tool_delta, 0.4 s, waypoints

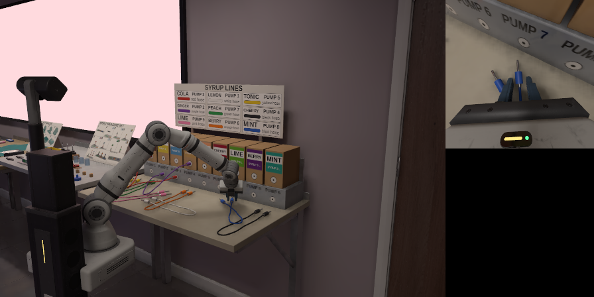R 45 610 1776, 5 80 59, 100 0 -8, 27. Base. Camera 639, 0 20 98, 100 0 0

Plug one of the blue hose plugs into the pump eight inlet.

R500499518500500500500 B500500500
